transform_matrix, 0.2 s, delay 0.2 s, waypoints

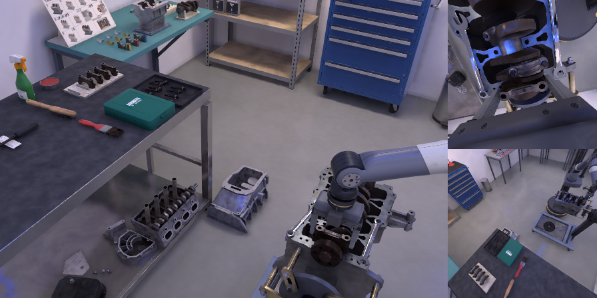R 639 160 1001, 0 0 -100, -98 19 0, 95. Base. Camera 697 1003 1864, 22 -77 -60, -96 -29 2
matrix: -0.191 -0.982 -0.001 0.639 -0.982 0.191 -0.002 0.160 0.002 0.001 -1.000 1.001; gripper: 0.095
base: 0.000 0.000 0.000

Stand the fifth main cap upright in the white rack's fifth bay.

matrix: -0.200 -0.980 0.000 0.639 -0.980 0.200 0.000 0.161 0.000 0.000 -1.000 1.010; gripper: 0.085
